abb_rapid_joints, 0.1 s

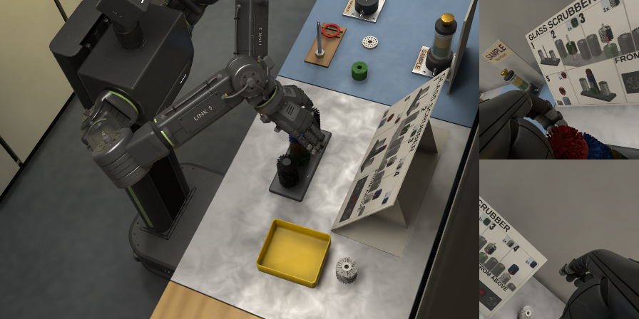R joints 135 33 -104 87 97 -81 53, 554 -131 435, 0 0 -100, 100 0 0, 81, tips 13 -10 103, 18 89 104, 3 90 105, -11 90 102, -24 88 86. L joints 139 4 -128 111 102 -74 131, 464 42 227, 0 0 -100, -73 -68 0, 34, tips 13 -15 104, 20 -62 105, 5 -62 105, -9 -36 47, -18 -35 42. Torso joints 742. Base. Camera 889 -799 1555, -32 43 -84, 90 42 -13
T_ROB_R: MoveAbsJ [134.5,33.1,-103.6,87.0,96.8,-81.0,52.7], vmax, fine, tool0;
T_ROB_R: g_MoveTo 80.6;
T_ROB_R: Set_thumb [12.5,-10.4,103.3];
T_ROB_R: Set_index [17.8,89.0,104.3];
T_ROB_R: Set_middle [3.3,89.6,105.3];
T_ROB_R: Set_ring [-10.6,89.9,102.2];
T_ROB_R: Set_little [-23.7,87.8,85.8];
T_ROB_L: MoveAbsJ [139.3,4.5,-128.5,110.7,101.6,-73.9,131.4], vmax, fine, tool0;
T_ROB_L: g_MoveTo 33.9;
T_ROB_L: Set_thumb [12.5,-15.2,104.2];
T_ROB_L: Set_index [20.0,-61.8,105.1];
T_ROB_L: Set_middle [5.1,-61.7,105.4];
T_ROB_L: Set_ring [-8.6,-36.2,46.8];
T_ROB_L: Set_little [-18.2,-35.1,42.4];
Set_torso [742.1];
Set_base [0.0,0.0,0.0];

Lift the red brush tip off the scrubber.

T_ROB_R: MoveAbsJ [134.5,33.2,-103.6,87.1,96.8,-81.0,52.7], vmax, fine, tool0;
T_ROB_L: MoveAbsJ [139.4,4.5,-128.3,110.5,101.9,-74.1,131.1], vmax, fine, tool0;
T_ROB_L: g_MoveTo 19.1;
T_ROB_L: Set_thumb [14.9,-40.8,97.0];
T_ROB_L: Set_index [18.3,-47.7,101.8];
T_ROB_L: Set_middle [5.2,-47.0,100.8];
T_ROB_L: Set_ring [-8.7,-36.4,46.5];
T_ROB_L: Set_little [-17.8,-34.7,42.7];
Set_base [0.1,0.1,0.0];
